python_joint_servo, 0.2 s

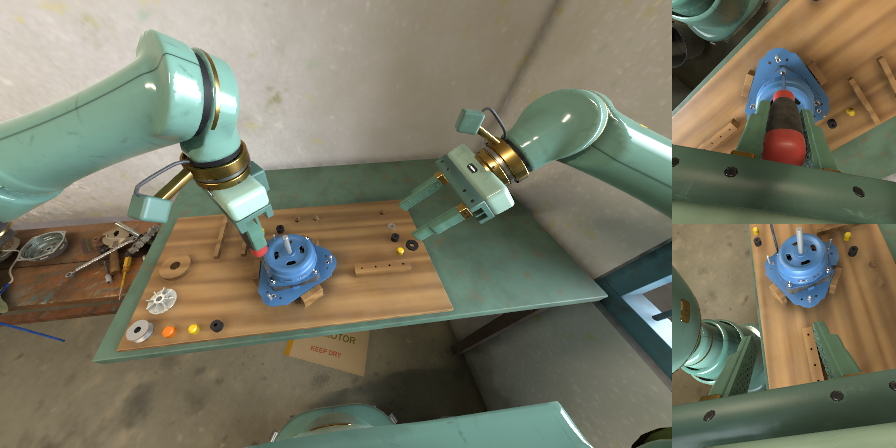R joints 73 67 -55 124 -87 81 -62, 402 -167 247, -1 71 -71, 100 1 -1, 58. L joints 96 30 -72 118 146 -135 -94, 401 101 238, 1 0 -100, 79 61 1, 29. Torso joints 291. Base. Camera 163 -9 523, 65 -7 -75, -11 -99 0
right.servo_j([1.282, 1.177, -0.958, 2.162, -1.525, 1.414, -1.086])
right.gripper.move(0.058)
left.servo_j([1.678, 0.531, -1.250, 2.063, 2.540, -2.351, -1.642])
left.gripper.move(0.029)
torso.move(0.291)
base.move(0.000, 0.000, 0.000)

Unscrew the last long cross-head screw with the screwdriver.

right.servo_j([1.286, 1.176, -0.957, 2.162, -1.524, 1.417, -1.084])
left.servo_j([1.671, 0.524, -1.235, 2.060, 2.561, -2.381, -2.142])
left.gripper.move(0.000)
torso.move(0.290)
